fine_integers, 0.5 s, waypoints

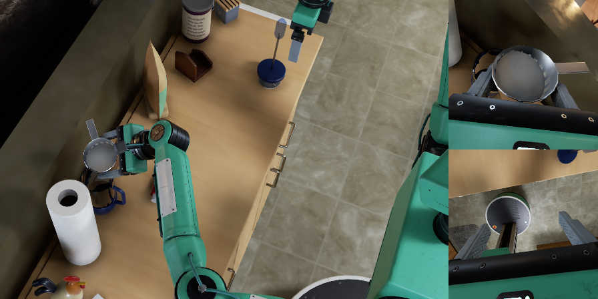R 477 -281 451, 0 0 -100, 0 -100 0, 110. L 833 28 165, 76 18 -63, 46 -83 32, 79. Camera 357 703 1542, 13 -50 -85, -93 -37 7
47708,-28053,45141,-31401,-1,31,11000,83251,2805,16501,26155,8928,13213,7908

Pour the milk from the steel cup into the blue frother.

47694,-28048,45140,-31411,-1,16,11000,83804,2384,17257,23630,11734,10818,6907
